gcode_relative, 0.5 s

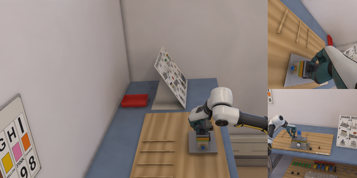R 534 -327 111, -20 -30 -93, 82 -57 0, 8, tips 7 29 124, 18 59 125, 7 46 62, -10 43 56, -22 42 51. Base. Camera 737 746 776, 4 -92 -39, -99 0 -12

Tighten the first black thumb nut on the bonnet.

G91 G1 X0.9 Y-0.1 Z0.9 A0.1 B-0.2 C0.2 S13.8
M100 (thumb) -10.8 -24.1 5.1
M100 (index) -1.4 20.6 6.1
